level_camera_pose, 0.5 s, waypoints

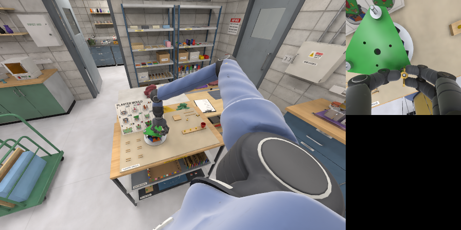R -106 749 635, -1 100 0, 99 1 -16, 7, tips 0 -17 158, 15 12 159, -15 13 159. Base. Camera 1739, 0 65 76, 100 0 0
R474687409499600500599501484007t500500500i500500500m500500500 B500500500

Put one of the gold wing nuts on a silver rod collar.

R474688409500600501543501410000t500503498i500497498m500497498
